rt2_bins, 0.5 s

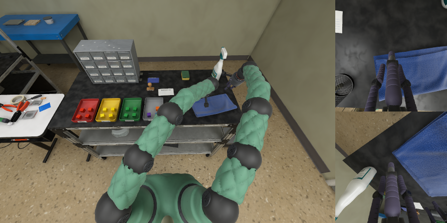R 745 -480 103, 36 2 -93, -93 -7 -36, 36. L 681 -255 83, 47 1 -88, 49 -83 25, 34. Camera 50 -7 789, 57 -1 -82, -3 -100 0

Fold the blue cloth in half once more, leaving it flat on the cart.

0 74 196 140 157 159 115 158 93 140 123 93 162 171 159
